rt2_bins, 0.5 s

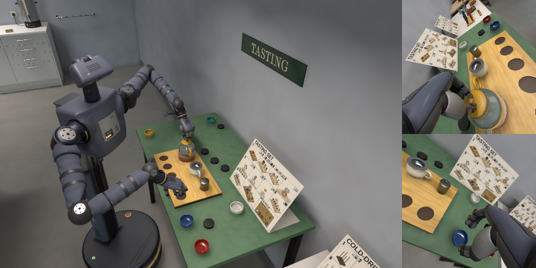R 502 -67 174, 0 0 -100, 77 64 0, 44, tips 15 17 124, 24 76 125, 6 76 125, -10 40 66, -21 39 59. L 346 386 167, 0 0 -100, -86 51 0, 2, tips 15 -34 124, 16 -57 125, 7 -45 65, -10 -42 58, -22 -41 52. Base. Camera 994 -901 1186, -32 76 -56, 92 39 0

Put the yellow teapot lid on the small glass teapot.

0 128 128 128 128 128 128 138 128 128 128 128 128 128 128 128 128 128 128 128 128 128 128 128 128 128 128 128 128 231 128 138 129 127 119 129 128 128 126 129 127 127 128 128 127 128 128 128
